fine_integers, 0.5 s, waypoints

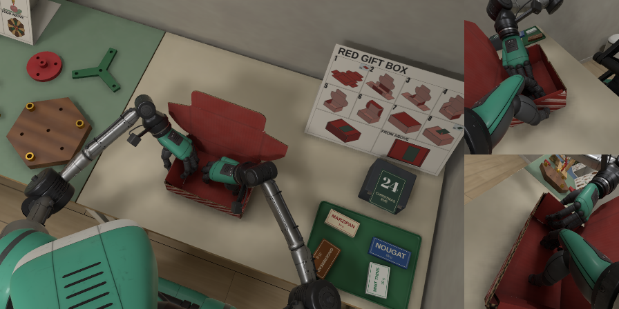R 487 -69 16, 1 1 -100, 11 99 1, 73, tips 15 2 124, 21 90 125, 4 89 125, -12 91 122, -28 91 108. L 475 62 43, -36 -2 -93, 0 100 -3, 26, tips 16 -28 124, 21 -67 125, 4 -72 125, -13 -73 121, -27 -70 109. Base. Camera 91 -219 1226, 38 12 -92, 34 -94 2
48749,-6903,1645,1675,31309,177,7274,1532,152,12376,2058,8985,12535,395,8866,12466,-1215,9149,12204,-2756,9127,10849,47543,6184,4323,-24,-27779,363,2636,1583,-2810,12350,2108,-6737,12474,422,-7154,12471,-1255,-7295,12096,-2696,-7008,10885,0,0,0

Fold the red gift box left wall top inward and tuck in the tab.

48673,-7030,218,1637,31410,427,7083,1527,452,12441,2068,8978,12540,402,8975,12554,-1213,9166,12204,-2816,9224,10796,47588,6952,3723,-264,-27459,782,483,1679,-4450,11840,2085,-5811,12266,417,-6685,12364,-1257,-7000,12056,-2723,-6925,10886,0,-2,-1
